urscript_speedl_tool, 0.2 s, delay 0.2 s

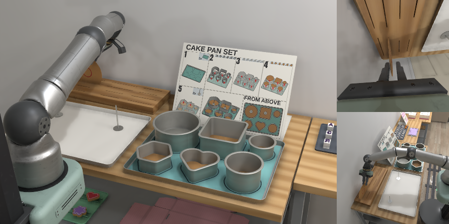R -340 749 1791, -52 82 25, -43 0 -90, 18. Base. Camera 1736, -2 49 87, 100 3 0

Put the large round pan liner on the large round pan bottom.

speedl(in_tool([0.000, 0.000, 0.000, 0.00, 0.00, 0.00]), a=5)
rq_move(213)
set_base([0.000, 0.000, 0.00])
